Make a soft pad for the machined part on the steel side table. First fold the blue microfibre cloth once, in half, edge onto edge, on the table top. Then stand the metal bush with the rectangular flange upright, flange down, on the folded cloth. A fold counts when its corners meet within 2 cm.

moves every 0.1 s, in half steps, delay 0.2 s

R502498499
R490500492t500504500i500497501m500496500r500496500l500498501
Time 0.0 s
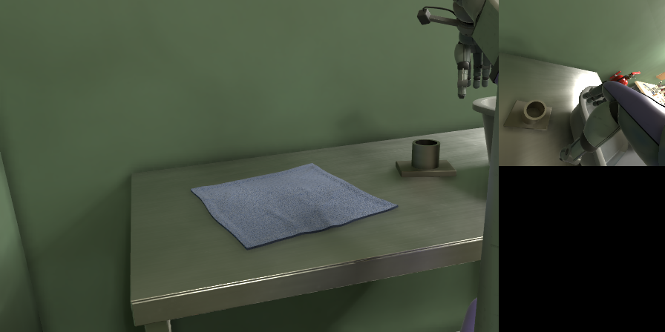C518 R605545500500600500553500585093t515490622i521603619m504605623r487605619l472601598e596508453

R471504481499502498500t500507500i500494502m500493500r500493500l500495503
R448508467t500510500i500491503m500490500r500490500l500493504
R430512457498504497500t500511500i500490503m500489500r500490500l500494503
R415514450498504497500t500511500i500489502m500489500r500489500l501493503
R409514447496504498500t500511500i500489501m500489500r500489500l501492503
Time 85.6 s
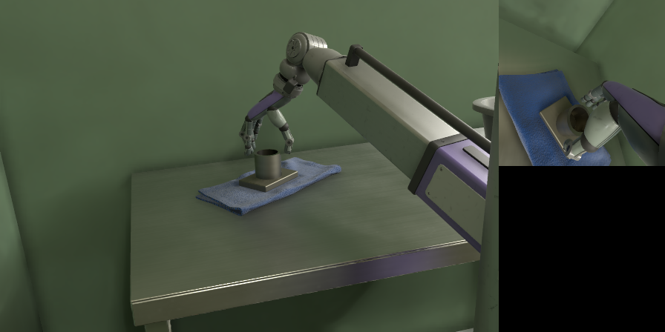C518 R500569506509600501407508537077t515502622i521593622m504594623r487595620l472594602e535528479

R518440476
R512458482
R506480491
hold
R502498499
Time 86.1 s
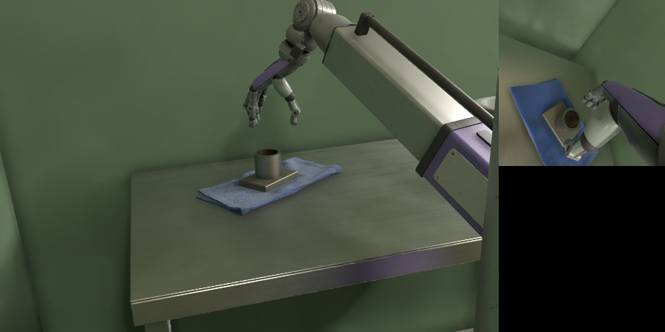C518 R503556501509600501407508537077t515501622i521593622m504594623r487595620l472593603e537517475

hold
hold
hold
hold
hold
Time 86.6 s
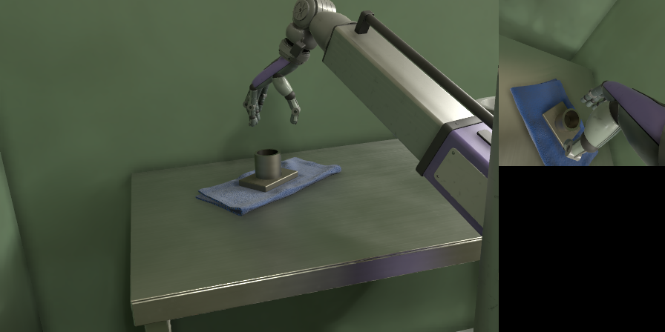C518 R503556501509600501407508537077t515501622i521593622m504594623r487595620l472593603e537516475

hold
hold
hold
hold
hold
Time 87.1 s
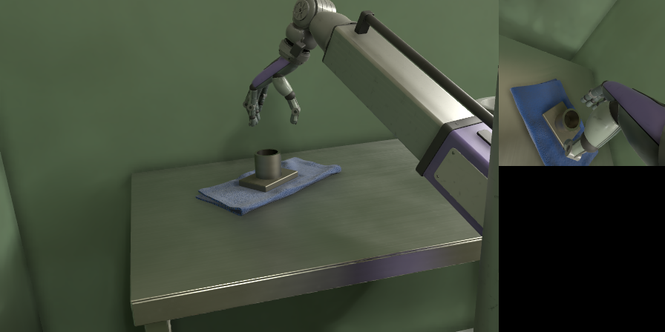C518 R503556501509600501407508537077t515501622i521593622m504594623r487595620l472593603e537516475

done
